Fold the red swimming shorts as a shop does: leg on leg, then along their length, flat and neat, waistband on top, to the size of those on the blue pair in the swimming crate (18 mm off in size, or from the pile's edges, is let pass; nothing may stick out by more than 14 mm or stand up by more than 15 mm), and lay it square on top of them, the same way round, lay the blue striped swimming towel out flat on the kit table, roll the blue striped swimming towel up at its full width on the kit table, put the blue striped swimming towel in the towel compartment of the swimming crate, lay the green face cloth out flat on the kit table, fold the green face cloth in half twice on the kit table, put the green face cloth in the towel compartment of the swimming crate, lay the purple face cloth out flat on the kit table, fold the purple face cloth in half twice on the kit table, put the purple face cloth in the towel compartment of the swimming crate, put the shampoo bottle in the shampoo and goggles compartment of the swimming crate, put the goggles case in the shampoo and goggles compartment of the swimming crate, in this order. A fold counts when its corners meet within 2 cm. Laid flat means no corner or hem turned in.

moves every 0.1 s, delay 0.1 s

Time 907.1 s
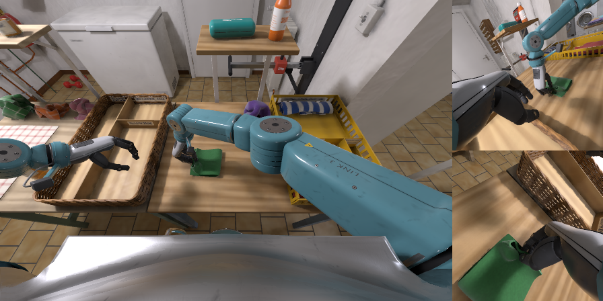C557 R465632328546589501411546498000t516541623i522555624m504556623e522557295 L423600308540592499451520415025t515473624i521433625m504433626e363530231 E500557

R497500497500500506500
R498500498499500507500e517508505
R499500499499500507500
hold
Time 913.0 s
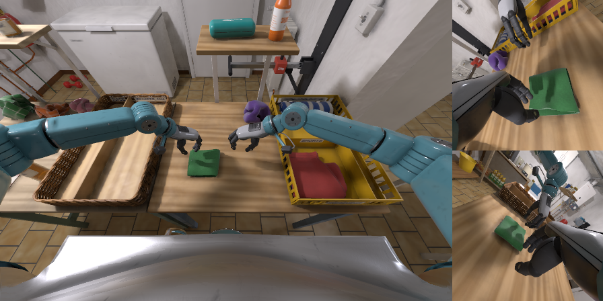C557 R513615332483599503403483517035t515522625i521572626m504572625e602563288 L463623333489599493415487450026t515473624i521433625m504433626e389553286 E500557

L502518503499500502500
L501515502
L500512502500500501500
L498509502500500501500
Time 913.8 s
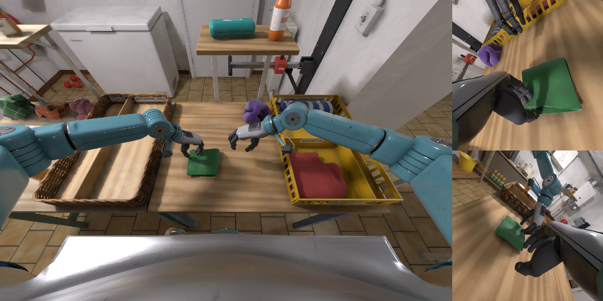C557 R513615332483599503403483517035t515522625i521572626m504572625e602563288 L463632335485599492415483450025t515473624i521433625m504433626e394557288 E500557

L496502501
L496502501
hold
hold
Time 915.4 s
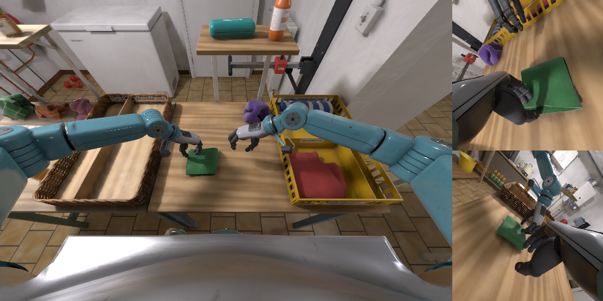C557 R513615332483599503403483517035t515522625i521572626m504572625e602563288 L461631336486599492415483450025t515473624i521433625m504433626e392556288 E500557

L498482500500499499500
L494482497500496496500
L488482494500493493500
L481481489500492490500
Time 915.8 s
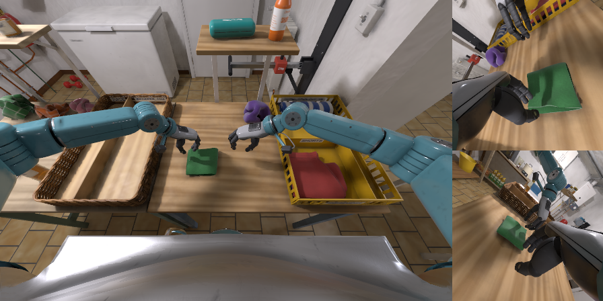C557 R513615332483599503403483517035t515522625i521572626m504572625e602563288 L460624335488599492416485448025t515473624i521433625m504433626e389553286 E500557

L475482485500491490500
L470482481500491490500
L468482479500491490500
L466483478501491490500
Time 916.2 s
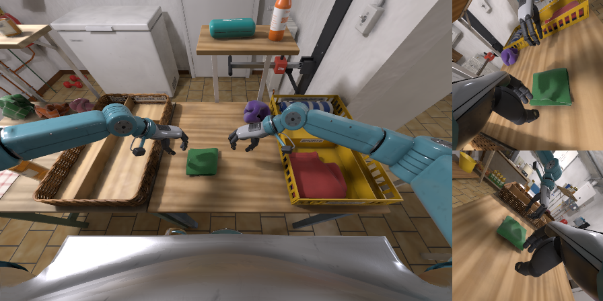C557 R513615332483599503403483517035t515522625i521572626m504572625e602563288 L449615328505600492423499436025t515473624i521433625m504433626e374548268 E500557

L466485478501492490500
L469487480500492490500
L474489483500491490500
L480493487500491490500
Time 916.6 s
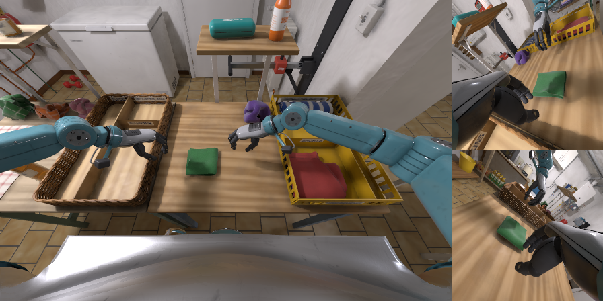C557 R513615332483599503403483517035t515522625i521572626m504572625e602563288 L437609320519598495431509428025t515473624i521433625m504433626e367542254 E500557

L486496491500492491500
L493498496500495494500
hold
L500500500
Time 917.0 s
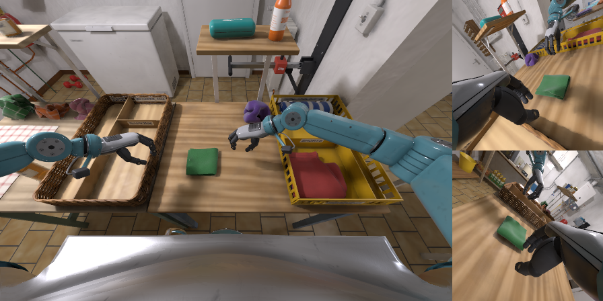C557 R513615332483599503403483517035t515522625i521572626m504572625e602563288 L431607316531595498441518421025t515473624i521433625m504433626e365538245 E500557

hold
hold
R486507498500498503500t500499500i500501500m500501500
R471514497501496506500t500498500i500502500m500502500
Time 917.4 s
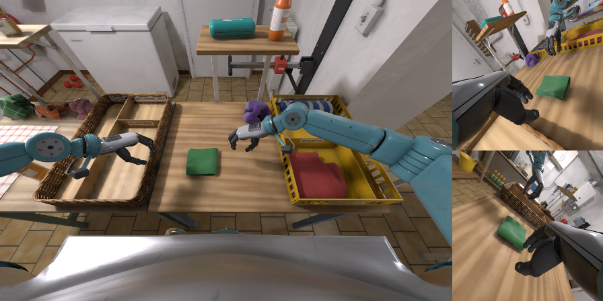C557 R512615332483598503403483517035t515522625i521572626m504572625e602563288 L431607316531595498441518421025t515473624i521433625m504433626e364538244 E500557

R466517496501495508500t500498500
R469516497501495508500t500498500e479517503
R474515498501496508500t500498500i500502500m500502500e481516501
R477514498501496508500t500498500e482517498
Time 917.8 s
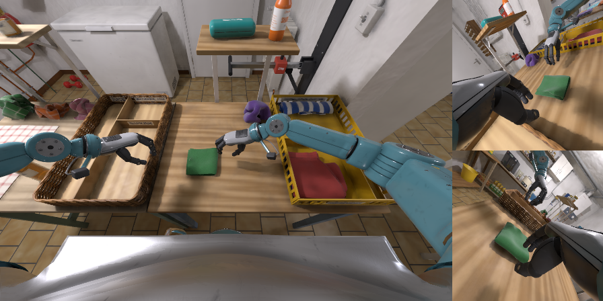C557 R499622330472596502405472510039t515520625i521574626m504574625e594570289 L431607316531595498441518421025t515473624i521433625m504433626e364538244 E500557

R482513499501496508500t500498500i500502500m500502500
R487513499501496508500
R492513499501497507500
R495513500501499507500
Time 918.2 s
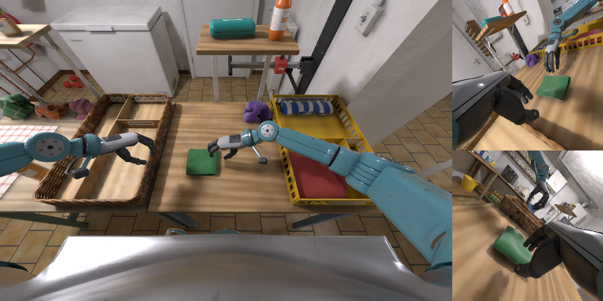C557 R491627329461592501408461504043t515518625i521576626m504576625e587577287 L431607316531595498441518421025t515473624i521433625m504433626e364538244 E500557

R497512500501500506500
R497511499500500506500
R498509500500500506500
R498507500501501506500t500503500i500497500m500497500
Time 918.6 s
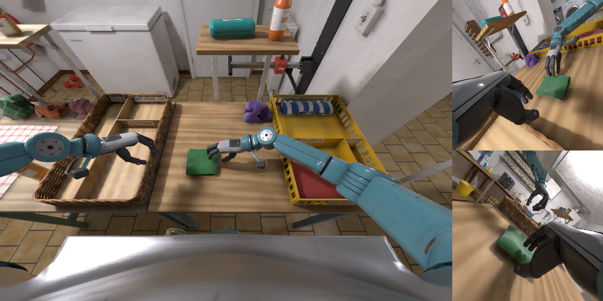C557 R489632329452588501412452503044t515518625i521576626m504576625e583583283 L431607316531595498441518421025t515473624i521433625m504433626e364538244 E500557

R497505500501501506500t501504500m500499500
R496504500500501505500t501509499i500494499m500497499
R495503500500500505500t501513498i500492499m500495499
R496503500500500505500i500492499
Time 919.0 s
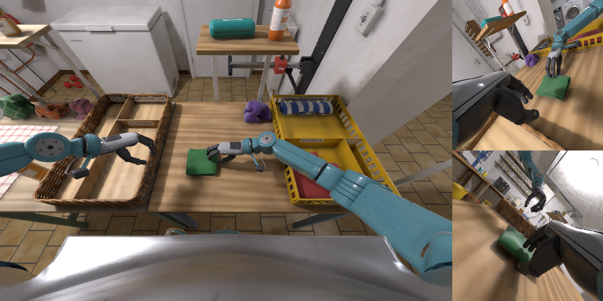C557 R488634329445584502416445504033t516524624i521571625m504574625e580587280 L431607316531595498441518421025t515473624i521433625m504433626e364538244 E500557

R497502500500500505500t500511497i500492498m500495499
R498501500501501505500t500510497i499492498m500495499
Rm500495500
R500500500500500501500
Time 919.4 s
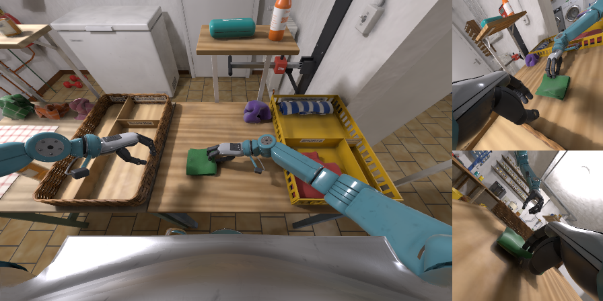C557 R486634329440580503420439504018t515533622i521565624m504567624e577590278 L431607316531595498441518421025t515473624i521433625m504433626e364538244 E500557

Rt501508498i500493498
Rt501509498i500492498m500497499
Rt501508498
Rt501507499i500493499
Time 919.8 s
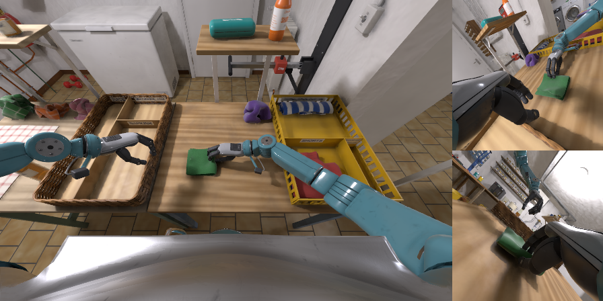C557 R486634330439579503421439504016t515534623i521565624m504565624e577590278 L431607316531595498441518421025t515473624i521433625m504433626e364538244 E500557

Rt501505499i500495499m500499500
hold
R499501500500500499500t502512497i500491498m500497500
R497501500500500498500t502514495i499489497m500496499
R497501500500500497500
R497502500500500497500t502514495i499489497m500497499
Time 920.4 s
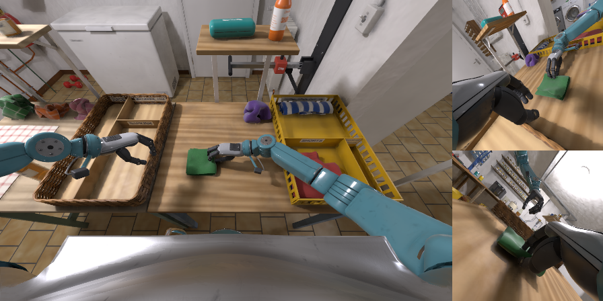C557 R486634330440580503420440504014t515534623i521564625m504563624e577590278 L431607316531595498441518421025t515473624i521433625m504433626e364538244 E500557

R498502501499500497500
R498501500499500497500
R499501500
hold
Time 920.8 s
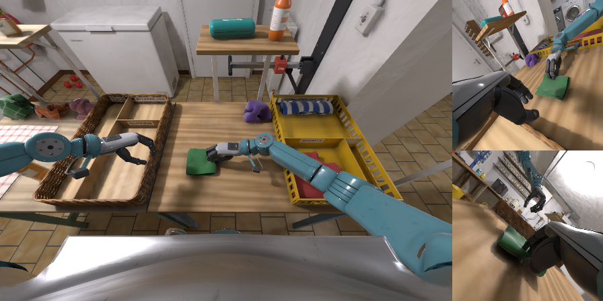C557 R485635330444583502417444504014t514534623i521564625m504562624e577589280 L431607316531595498441518421025t515473624i521433625m504433626e364538244 E500557

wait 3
R500500500
R499497500500500499500
R498492500500501497500
R497486500500501497500i500488497e509488509
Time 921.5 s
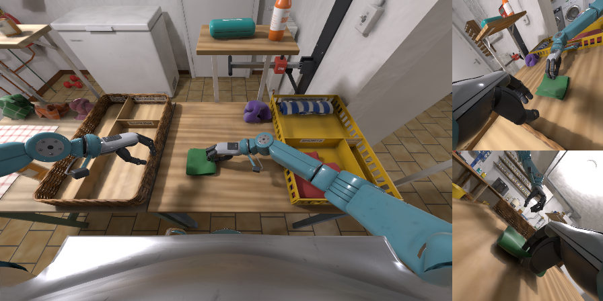C557 R485634330445583503417445504013t514534623i521564625m504562624e577589280 L431607316531595498441518421025t515473624i521433625m504433626e364538244 E500557

R497482500500500497500m500498500e509486511
R497483500500499497500t503514496
R497488500500500497500m500498499
R498493500t503515495i499488496m500497499
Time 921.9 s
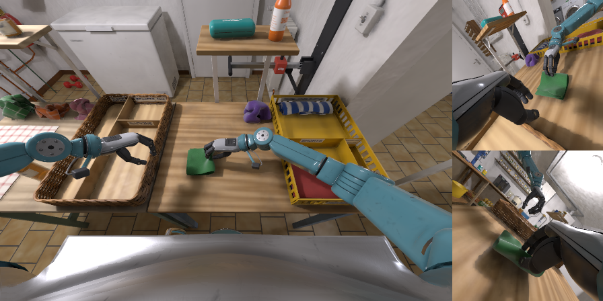C557 R484628330449586503414449504013t514534623i522563625m504560624e581584284 L431607316531595498441518421025t515473624i521433625m504433626e364538245 E500557

Ri499487496
hold
Rt504515495
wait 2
R494491500499501499500t505516495
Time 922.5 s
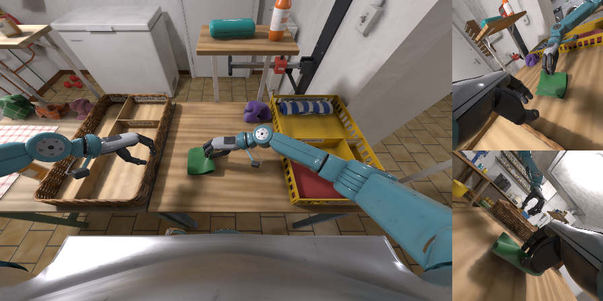C557 R484626330450587503414450504011t511535623i522562625m504559623e581583285 L431607316531595498441518421025t515473624i521433625m504433626e364538244 E500557

R488483500499502497500
R486480501500502496500
R488480501500502497500m500497499
R491480501500502497500
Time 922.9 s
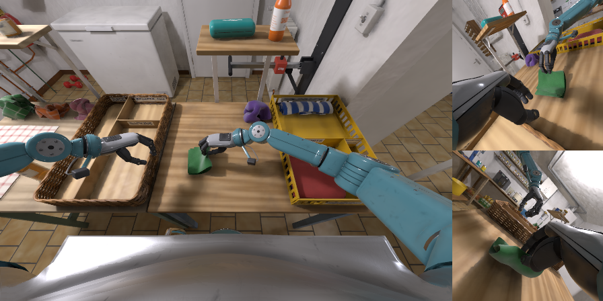C557 R480621330453588503412453507003t512540622i521557624m504560624e581579289 L431607316531595498441518421025t515473624i521433625m504433626e365538244 E500557

R494480501500503497500i499493498
R497479502499504497500e505479513
R500478502499506496500t505512496i499492497
R502478504499507495500m501496499
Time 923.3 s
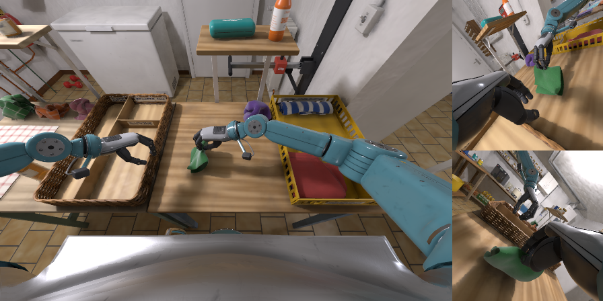C557 R477612330457590505410457511003t512540622i521557624m504559624e582571294 L431607316531595498441518421025t515473624i521433625m504433626e364538244 E500557

R503477504499507495500
R504479504498507496500
R503481504498507496500
R502486503499507495500
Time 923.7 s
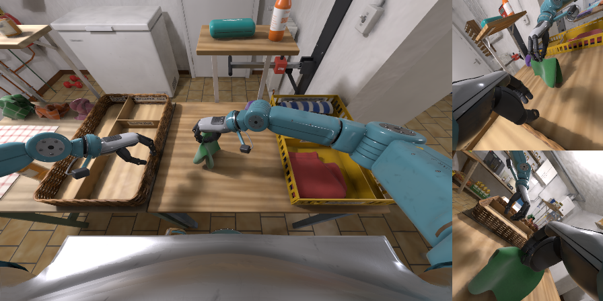C557 R479603332464593508409464520003t512540622i521556624m505559624e584563298 L431607316531595498441518421025t515473624i521433625m504433626e364538244 E500557

R501490502499507495500
R500495501
Rm500496499
R500500500
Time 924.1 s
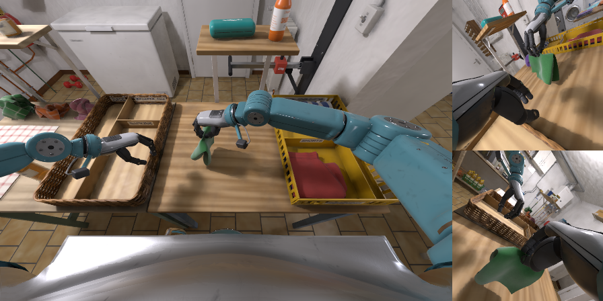C557 R479599333471595509409469529003t511540622i521556624m505559624e584560300 L431607316531595498441518421025t515473624i521433625m504433626e365538244 E500557

Rt505513496
Ri500492498
Rm500495498
Rt505513495i499491497
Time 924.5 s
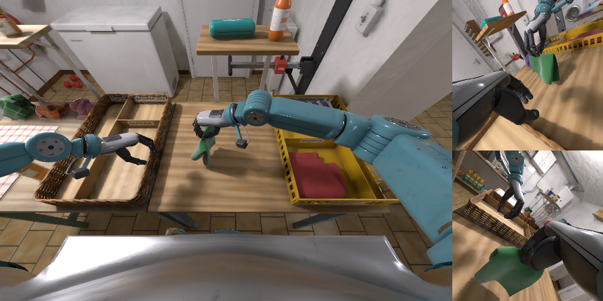C557 R479599333471595509409469529003t512540623i521556624m505559625e584560300 L431607316531595498441518421025t515473624i521433625m504433626e364538244 E500557

Rt505514495m500494498
hold
hold
Ri500491497
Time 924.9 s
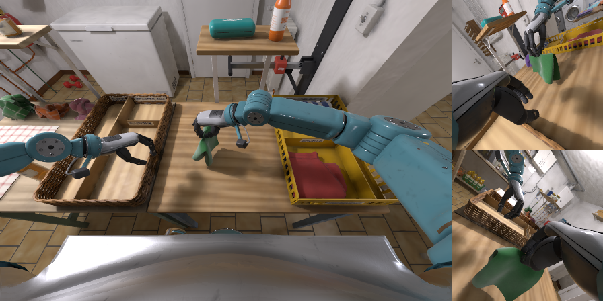C557 R479599333471595509409469529002t511540623i521556624m505558625e584560300 L431607316531595498441518421025t515473624i521433625m504433626e364538244 E500557

Rt505515495
hold
hold
Ri499490496
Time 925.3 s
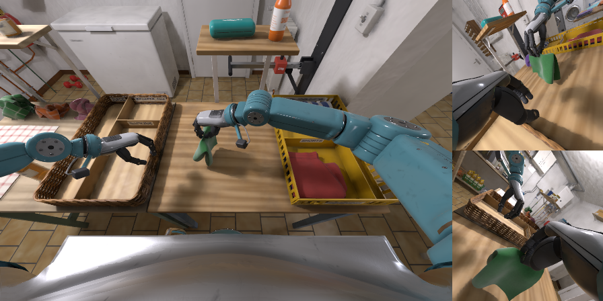C557 R479599333471595509409469529002t512540623i522555625m505558625e584560300 L431607316531595498441518421025t515473624i521433625m504433626e364538244 E500557

hold
Rm500494497
Rt505516494
hold
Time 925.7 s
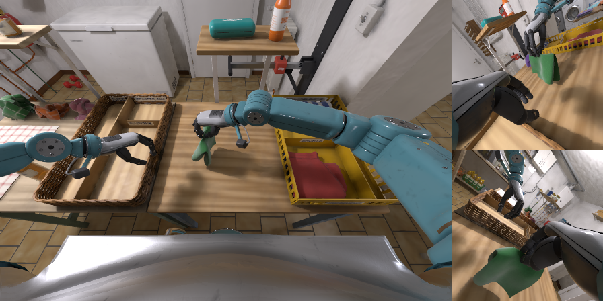C557 R479599333471595509409469529002t512540623i522555625m505558625e584560300 L431607316531595498441518421025t515473624i521433625m504433626e364538244 E500557

Rm500494498
hold
hold
hold
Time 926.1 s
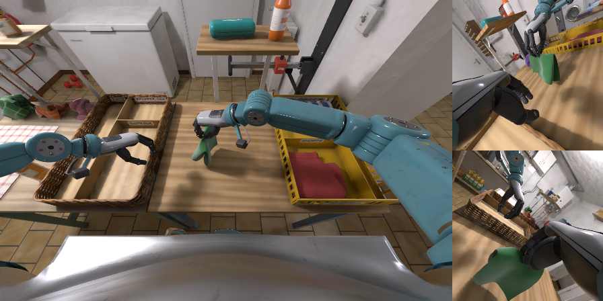C557 R479599333471595509409469529002t512540623i522555625m505558625e584560300 L431607316531595498441518421025t515473624i521433625m504433626e364538244 E500557

hold
hold
hold
hold
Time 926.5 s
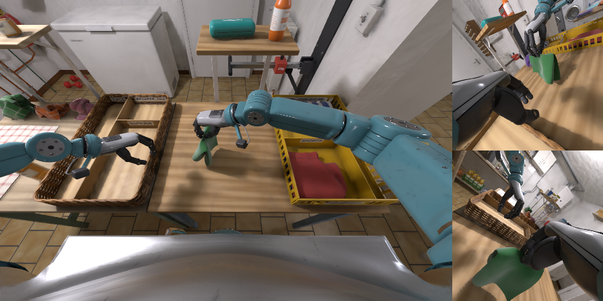C557 R479599333471595509409469529002t512540623i522555625m505558625e584560300 L431607316531595498441518421025t515473624i521433625m504433626e364538244 E500557

hold
R503506500500497500500
R506513499500493500500
R509515499500491500500
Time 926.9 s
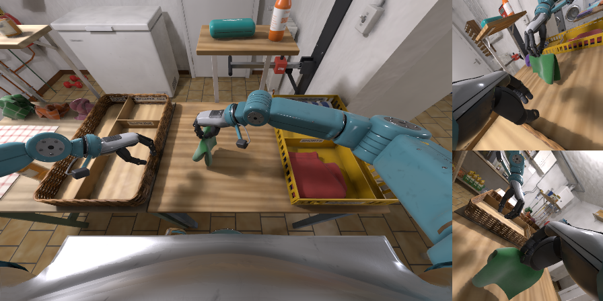C557 R480600333470595509409469527002t512540623i522555625m505558625e584560300 L431607316531595498441518421025t515473624i521433625m504433626e365538244 E500557

R511513499500490500500
R514512499500491501500
R518512499500492502500
R521511499501493502500
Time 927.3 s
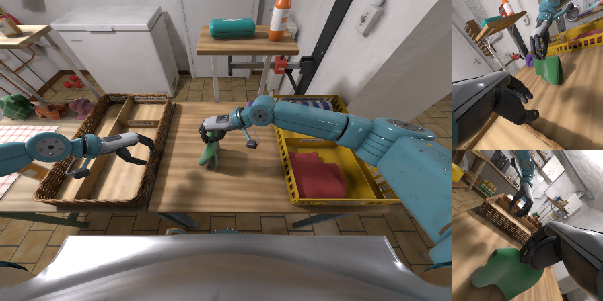C557 R484606333469595505406469515002t512539623i522555625m505558625e586561298 L431607316531595498441518421025t515473624i521433625m504433626e365538244 E500557

R522511499501494502500
R522512498500495502500
R522514498500496503500m500494497
R521516498500497503500e511509488
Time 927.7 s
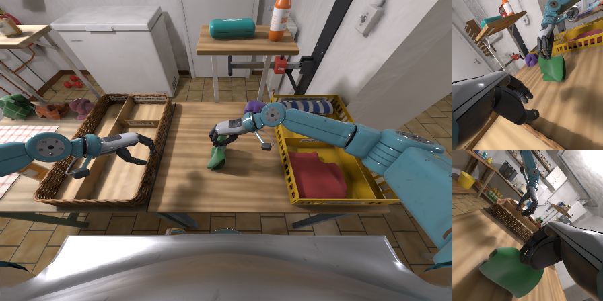C557 R493610332466594502406466506002t512539623i522556625m505558625e592565293 L431607316531595498441518421025t515473624i521433625m504433626e364538244 E500557

R520517499500498502500
R519517499
R518518499
R516518499
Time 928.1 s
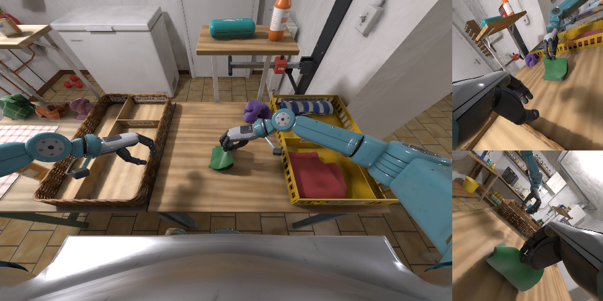C557 R502617331463593501407463503002t513540623i522556625m505558625e596569288 L431607316531595498441518421025t515473624i521433625m504433626e364538244 E500557

R515517499
R512514499
R508510499
hold
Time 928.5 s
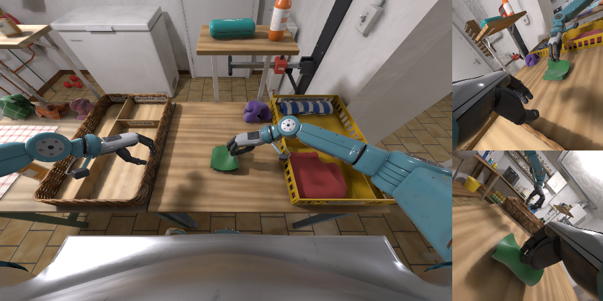C557 R508624331463593501407463503002t513540623i522556625m505558625e598573284 L431607316531595498441518421025t515473624i521433625m504433626e364538244 E500557

R501501500
hold
hold
R499504500500500501500
R499508500
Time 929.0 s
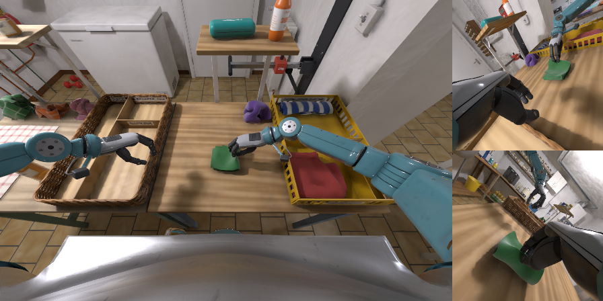C557 R509625331463593501407463503002t513540623i522556625m505558625e598573284 L431607316531595498441518421025t515473624i521433625m504433626e364538244 E500557

R499510500500500501500
R498509500500500502500
R498509500500500502500
R499509500500500502500
